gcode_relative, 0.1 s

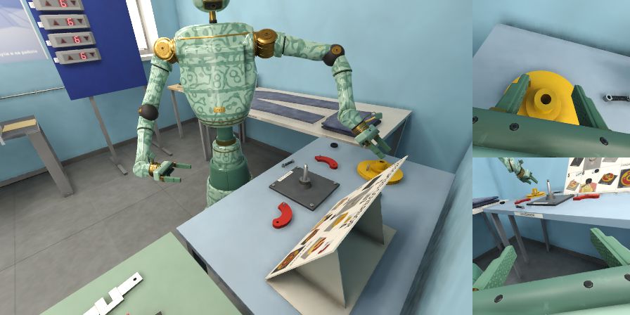R 385 -165 43, 15 99 -7, 99 -14 7, 110. L 382 710 108, 56 59 -58, 72 -69 -1, 64. Base. Camera 1210 148 590, -86 -7 -50, -4 100 -7

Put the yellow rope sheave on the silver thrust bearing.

T2 G91 G1 X0.0 Y0.8 Z-1.1 A0.1 B-0.4 C-0.1 S64.0
